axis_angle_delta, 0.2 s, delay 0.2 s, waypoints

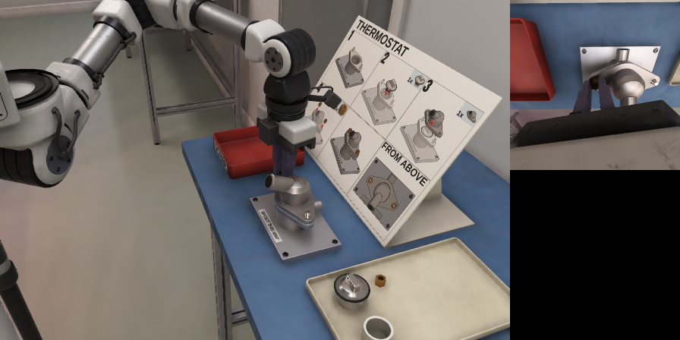R 624 -143 83, 0 -1 -100, 1 -100 1, 14. Camera 231 -688 568, 42 69 -58, 86 -52 0

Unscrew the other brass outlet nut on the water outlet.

position: 0.0 0.0 0.0; rotation: 0.00 0.00 1.00 52.8; gripper: 1.0
